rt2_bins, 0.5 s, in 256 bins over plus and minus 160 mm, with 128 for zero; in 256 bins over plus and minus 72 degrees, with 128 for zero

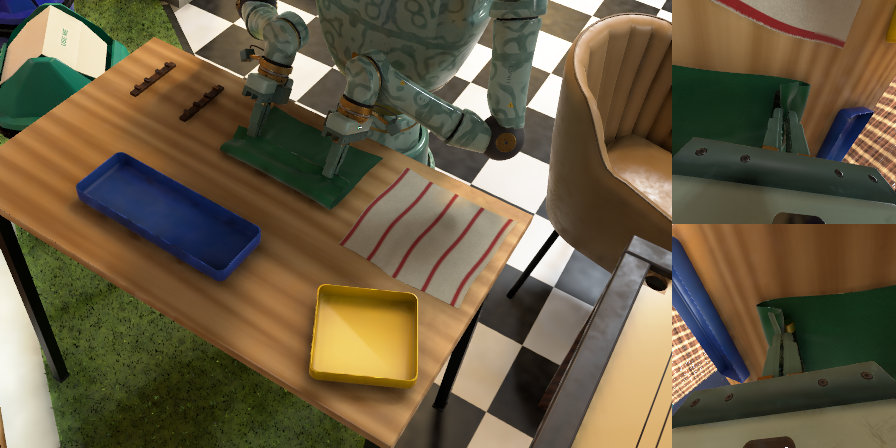R 384 -91 48, 50 1 -87, -87 -1 -50, 2. L 380 100 48, 49 -1 -87, 87 0 49, 7. Base. Camera 1307 656 1127, -57 -33 -75, -57 82 7

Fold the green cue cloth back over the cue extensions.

0 125 128 126 128 128 128 213 126 128 127 128 128 128 213 128 128 128
